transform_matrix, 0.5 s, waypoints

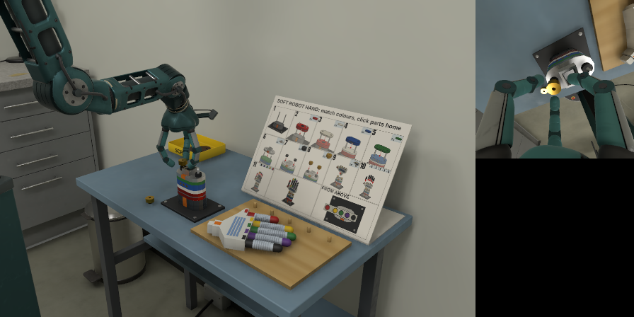R 475 -105 132, -1 0 -100, -98 -18 1, 44, tips 0 -29 153, 29 17 153, -25 15 152. Base. Camera -506 -655 590, 86 34 -38, 37 -93 -1
matrix: 0.181 -0.983 -0.008 0.475 -0.983 -0.181 -0.004 -0.105 0.003 0.008 -1.000 0.132; gripper: 0.044; thumb: 0.000 -0.029 0.153; index: 0.029 0.017 0.153; middle: -0.025 0.015 0.152
base: 0.000 0.000 0.000

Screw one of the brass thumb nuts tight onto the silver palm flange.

matrix: 0.960 -0.278 -0.003 0.478 -0.278 -0.960 -0.003 -0.106 -0.002 0.004 -1.000 0.135; gripper: 0.042; index: 0.026 0.015 0.153; middle: -0.026 0.014 0.152
